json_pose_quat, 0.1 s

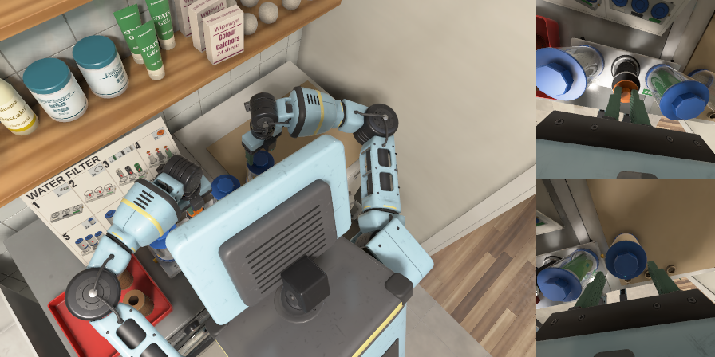R 497 -251 199, 0 0 -100, -2 -100 0, 74. L 488 7 187, 0 0 -100, -2 -100 0, 16. Base. Camera 85 157 1164, 31 -34 -89, -66 -75 6
{"right": {"position": [0.497, -0.251, 0.199], "rotation": [0.000, -1.000, 0.009, 0.002], "gripper": 0.074}, "left": {"position": [0.488, 0.007, 0.187], "rotation": [0.001, 1.000, -0.009, -0.002], "gripper": 0.016}, "base": [0.000, 0.000, 0.000]}

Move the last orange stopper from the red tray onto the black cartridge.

{"left": {"position": [0.488, 0.007, 0.173], "rotation": [0.001, 1.000, -0.009, -0.001], "gripper": 0.000}}
